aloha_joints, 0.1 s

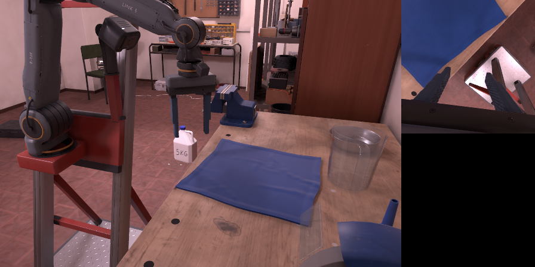R joints -95 7 106 0 67 60, 40 495 971, 0 0 -100, 57 -82 0, 79. Torso joints 480. Camera 762 771 1301, -87 -30 -40, -32 95 -1
[-1.660, 0.128, 1.847, 0.004, 1.165, 1.055, 0.62, 0.480]

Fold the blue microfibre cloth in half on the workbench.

[-1.591, 0.137, 1.839, 0.004, 1.165, 0.829, 0.54, 0.480]
